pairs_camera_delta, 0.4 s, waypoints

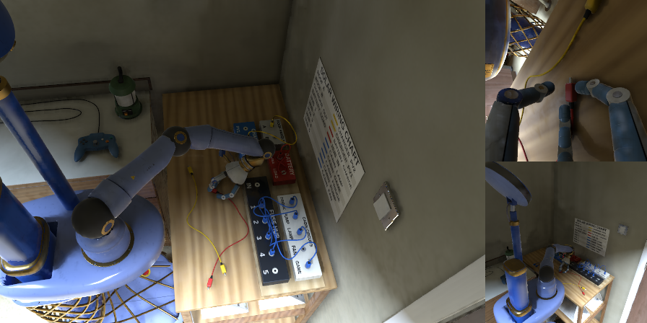R -102 107 1493, -72 60 35, 57 22 79, 35, tips 0 -27 146, 23 10 145, -23 10 145. Base. Camera 2098, 4 -56 -83

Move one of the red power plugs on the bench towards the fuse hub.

position x=+0 y=-1 z=-1 rotation rx=+1.4 ry=+2.7 rz=-1.7 grip=+14 thumb thumb_x=+0 thumb_y=+0 thumb_z=+0 index index_x=+7 index_y=+10 index_z=+2 middle middle_x=-5 middle_y=+9 middle_z=+2 | base forward=+0 left=+0 turn_left=+0.0
